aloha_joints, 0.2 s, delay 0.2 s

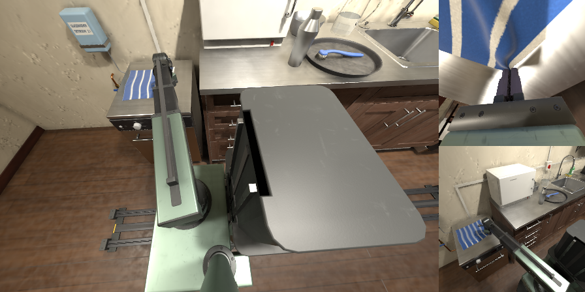R joints 78 132 132 0 -90 -38, 189 -648 734, 0 1 -100, -65 -76 -1, 3. Torso joints 446. Base. Camera -50 102 1312, -3 -52 -85, -100 7 0
[1.361, 0.132, 0.132, 0.003, -1.576, -0.659, 0.03, 0.446, 0.000, 0.000, 0.000]

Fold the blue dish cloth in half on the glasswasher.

[1.361, 0.132, 0.132, 0.003, -1.576, -0.659, 0.06, 0.462, 0.000, 0.000, 0.000]
